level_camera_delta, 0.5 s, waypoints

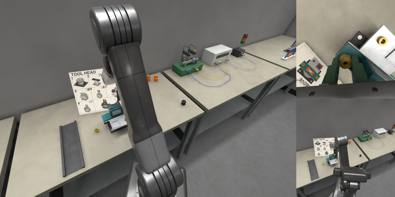R -135 596 584, 0 100 1, -28 0 -96, 24. Base. Camera 736, 0 68 73, 100 0 0

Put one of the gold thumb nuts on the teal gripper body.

R499507499500500500476 B500500500
